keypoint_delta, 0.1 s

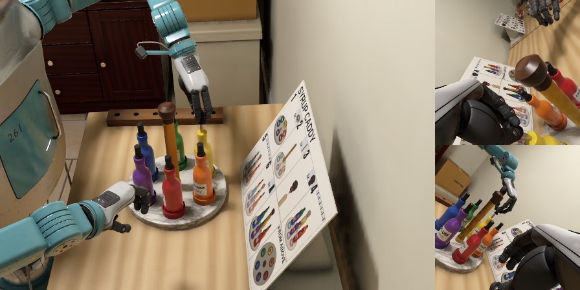R -194 833 790, 24 91 33, 55 -41 73, 30, tips 15 24 124, 24 69 125, 6 69 125. L -72 815 1095, 11 99 -7, -48 11 87, 3, tips 15 -38 124, 23 -53 125, 7 -59 125. Base. Camera 1026, -2 64 77, 100 4 0

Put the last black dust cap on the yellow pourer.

R500500500t500500500i500499500m500499500 L500504500502499496498501504t499491497i499502499m500508496 B500500500
